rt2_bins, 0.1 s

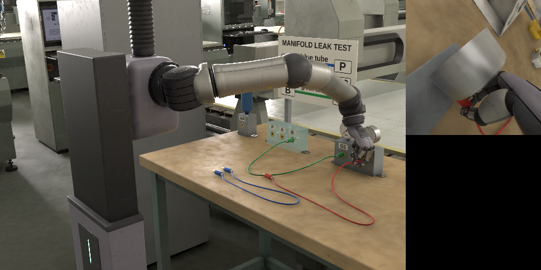R 583 -322 50, -1 29 -96, -7 -95 -29, 7, tips 10 28 104, 20 49 105, 4 48 105, -8 37 47. Base. Camera -619 -1169 569, 57 77 -29, 80 -60 -4

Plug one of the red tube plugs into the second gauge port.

0 129 128 127 128 128 128 255 128 128 128 128 128 128 128 128 128 128 128 128 128 128 128
